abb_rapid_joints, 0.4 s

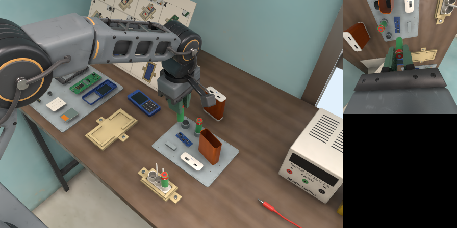R joints 12 34 82 0 63 82, 575 -109 152, 1 0 -100, -100 7 -1, 17. Torso joints 505. Camera 134 -426 732, 52 40 -75, 61 -80 -1
MoveAbsJ [12.0,34.5,81.9,0.0,63.1,81.8], vmax, fine, tool0;
g_MoveTo 17.1;
Set_torso [505.0];

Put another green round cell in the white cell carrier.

MoveAbsJ [17.9,19.2,100.5,0.0,60.1,76.1], vmax, fine, tool0;
g_MoveTo 11.1;
